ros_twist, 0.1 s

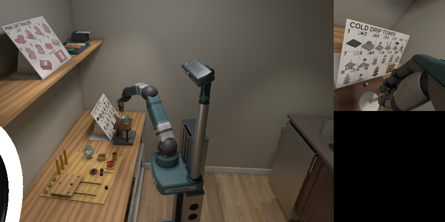R 295 -638 315, 0 0 -100, 33 -94 0, 3, tips 14 36 124, 24 53 125, 6 56 125. Base. Camera 357 1150 1252, -21 -86 -47, -98 22 4

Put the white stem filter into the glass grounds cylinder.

twist: {linear: {x: -0.113, y: -0.141, z: 0.022}, angular: {x: 0.01, y: -0.05, z: -0.16}}
gripper: {position: 0.000}
thumb: {thumb_x: 0.000, thumb_y: 0.000, thumb_z: 0.000}
index: {index_x: 0.000, index_y: 0.000, index_z: 0.000}
middle: {middle_x: 0.000, middle_y: 0.000, middle_z: 0.000}
cmd_vel: {linear: {x: 0.000, y: 0.000}, angular: {z: 0.00}}
